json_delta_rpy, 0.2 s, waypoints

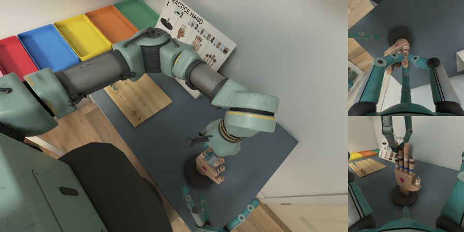R 357 -147 164, 76 64 0, 56 -66 -50, 142, tips 0 -109 127, 96 55 129, -96 55 129. L 418 -52 213, 0 0 -100, -2 100 0, 11, tips 0 13 146, 12 -6 146, -12 -7 146. Base. Camera 199 -54 690, 38 29 -88, 75 -65 11

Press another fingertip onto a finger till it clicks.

{"right": {"position": {"x": 0.1, "y": 0.1, "z": 0.1}, "rotation": {"roll": -0.1, "pitch": 0.0, "yaw": 0.0}, "thumb": {"thumb_x": 0.0, "thumb_y": -0.1, "thumb_z": -0.1}, "index": {"index_x": -0.3, "index_y": -0.2, "index_z": 0.3}, "middle": {"middle_x": 0.3, "middle_y": -0.2, "middle_z": 0.3}}, "left": {"position": {"x": -0.7, "y": 1.5, "z": -0.3}, "grip": 0.00, "thumb": {"thumb_x": 0.0, "thumb_y": -13.5, "thumb_z": -7.1}, "index": {"index_x": -18.2, "index_y": 9.9, "index_z": -11.0}, "middle": {"middle_x": 18.5, "middle_y": 8.6, "middle_z": -11.0}}, "base": {"forward": -0.1, "left": 0.1, "turn_left": 0.0}}
